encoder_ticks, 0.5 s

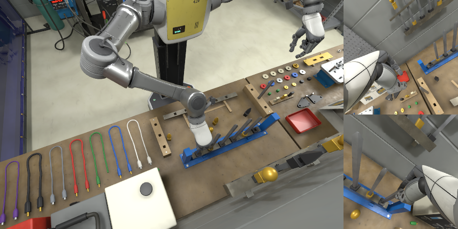R joints 91 58 -105 110 49 -54 93, 708 -179 1010, 0 0 -100, 100 -2 0, 0, tips 17 40 134, 17 61 135, 7 48 68, -11 47 60. L joints 109 99 -97 138 75 -63 68, 539 331 1202, 0 0 -100, -100 0 0, 12, tips 15 -31 134, 17 -70 135, 7 -47 80, -11 -43 72. Torso joints 763. Base. Camera 879 -390 1727, -44 18 -88, 38 92 0
3085,2707,858,3300,2605,1433,3102,0,17,40,134,17,61,135,7,48,68,-11,47,60,3288,3172,941,3624,2906,1328,2822,12,15,-31,134,17,-70,135,7,-47,80,-11,-43,72,763,0,0,2048

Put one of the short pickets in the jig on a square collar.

3079,2703,858,3295,2601,1434,3103,0,20,72,119,24,30,118,7,48,68,-11,47,60,3288,3171,941,3623,2907,1328,2822,11,15,-31,134,17,-70,135,7,-47,80,-11,-43,71,763,0,0,2048
